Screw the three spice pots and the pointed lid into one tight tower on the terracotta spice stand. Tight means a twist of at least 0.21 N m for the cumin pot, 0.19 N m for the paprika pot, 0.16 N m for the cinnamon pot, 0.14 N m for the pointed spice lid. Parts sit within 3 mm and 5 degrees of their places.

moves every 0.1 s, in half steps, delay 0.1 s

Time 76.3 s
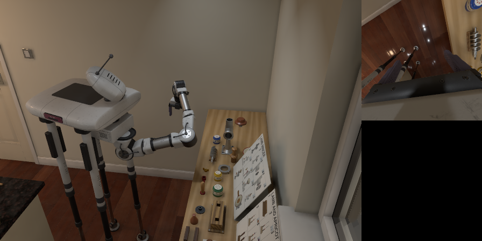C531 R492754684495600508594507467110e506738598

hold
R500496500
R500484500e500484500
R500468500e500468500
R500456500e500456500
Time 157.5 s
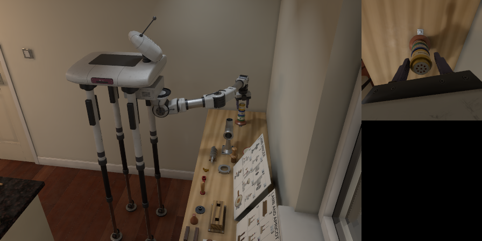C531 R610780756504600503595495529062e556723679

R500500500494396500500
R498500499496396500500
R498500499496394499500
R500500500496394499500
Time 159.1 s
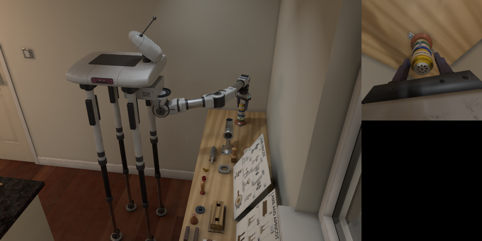C531 R610780756500600500437499578062e555724682

hold
hold
hold
hold
R500500500500508500500
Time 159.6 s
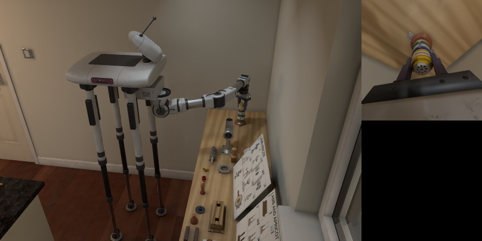C531 R610780756500600500437499578046e555724683

R500500500500544500500
R500500500500586500500
R500500500499606502500
R500500500499610502500
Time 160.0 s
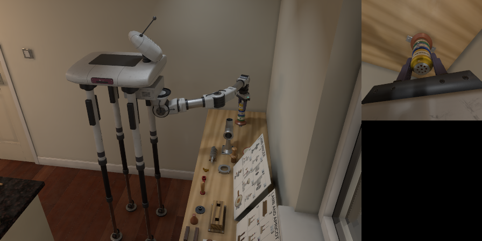C531 R610780756500600500475500597046e555723683

R500500500500610500500
R500500500502610501500
R500500500501610503500
R500500500501610503500
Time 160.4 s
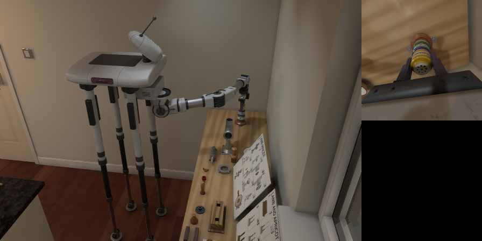C531 R610780756500600500544500590046e555723682

R500500500501610503500
R500500500499610502500e499502502
R500500500499610502500
R500500500502610501500
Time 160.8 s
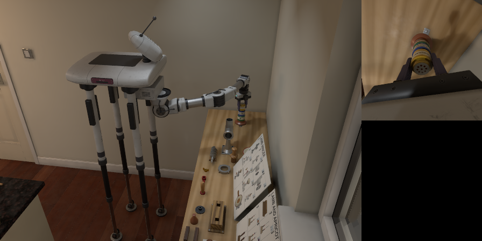C531 R610780756500600500596500529046e555723683

R500500500501610503500
R500500500501610503500
R500500500501610503500
R500500500501610503500
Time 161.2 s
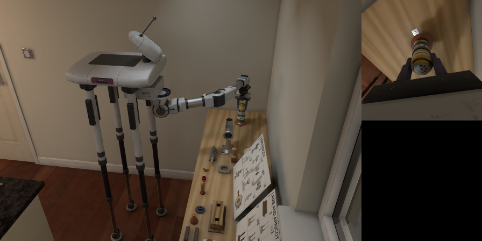C531 R609780756500600500581500442046e555722682

R500500500501610503500
R500500500501610503500
R500500500501610503500
R500500500501610503500
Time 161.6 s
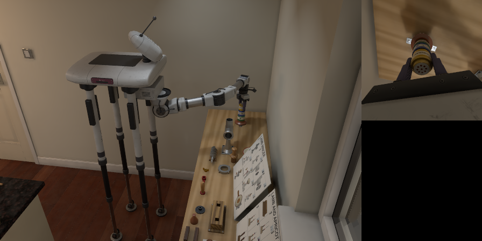C531 R609780756500600500514500401046e555721683

R500500500502610501500
R500500500502610501500
R500500500502610501500
R500500500502608501500
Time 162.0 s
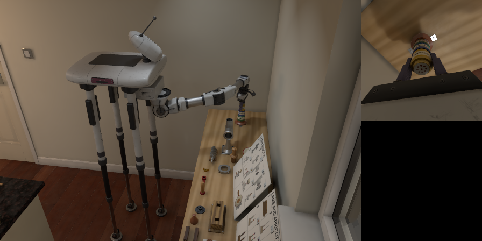C531 R609780756500600500445500416046e555720683

R500500500502608501500
R500500500502610501500
R500500500502610501500
R500500500502602501500
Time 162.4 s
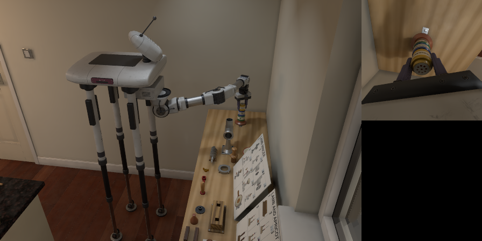C531 R610780756500600500400500492046e555718683

R500500500500566500500
hold
hold
hold
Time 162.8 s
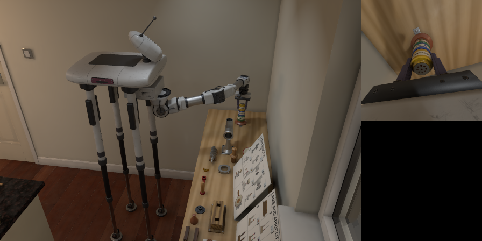C531 R610780756500600500405500531046e555717683

R500500500500500500514
R500500500502500501513
hold
hold
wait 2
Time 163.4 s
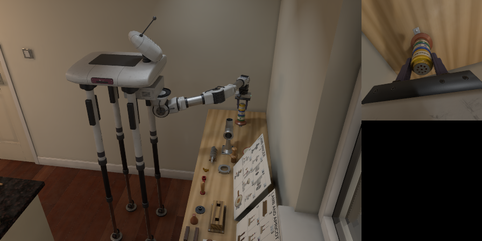C531 R610780756500600500405500531056e555717683

R500500500500474500500
R500500500500426500500
R500500500500392500500
R500500500500382500500
